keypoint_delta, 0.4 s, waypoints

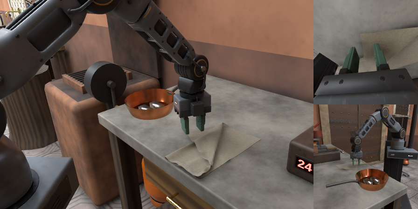R 73 411 739, -1 100 0, 96 1 27, 36. Camera 452, -3 41 91, 100 8 0

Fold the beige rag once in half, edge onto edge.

R497517513503501502495501498
